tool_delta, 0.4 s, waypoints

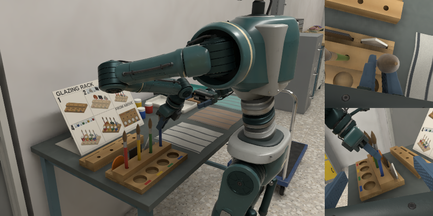R 124 419 1200, -77 9 -63, -63 0 78, 110. L -11 476 1070, -40 87 29, 59 0 81, 11. Base. Camera 614, 0 35 94, 100 1 0

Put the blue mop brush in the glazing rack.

R500500500 L495500509500500500489 B500500500
